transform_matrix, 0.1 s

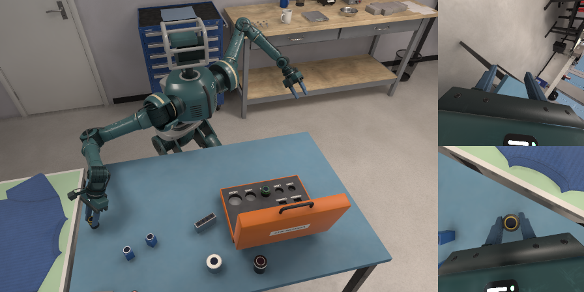R 201 -702 864, 5 -47 -88, -99 -11 0, 33. L 357 523 918, 71 0 -71, 71 -1 71, 60. Base. Camera 1025 -789 1857, -52 51 -69, 71 70 -3
right matrix: 0.101 -0.994 0.051 0.201 -0.878 -0.113 -0.465 -0.702 0.468 0.002 -0.884 0.864; gripper: 0.033
left matrix: 0.006 0.709 0.705 0.357 1.000 -0.005 -0.003 0.523 0.001 0.705 -0.709 0.918; gripper: 0.060
base: 0.000 0.000 0.000

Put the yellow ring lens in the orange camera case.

right matrix: 0.113 -0.992 0.058 0.208 -0.876 -0.126 -0.465 -0.695 0.469 0.002 -0.883 0.902; gripper: 0.027
left matrix: 0.006 0.708 0.706 0.357 1.000 -0.006 -0.003 0.523 0.001 0.706 -0.708 0.918
